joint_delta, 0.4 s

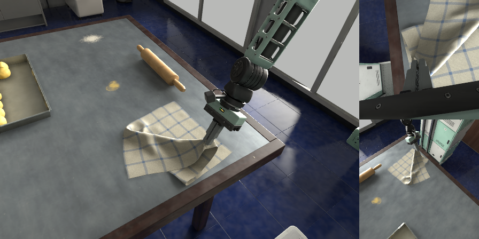R joints -2 48 35 124 47 4 64, 558 197 98, -4 50 -87, 100 7 0, 3. Torso joints 687. Camera 199 568 665, 58 -42 -69, -55 -84 5

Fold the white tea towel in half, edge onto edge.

R690664641522422422408501
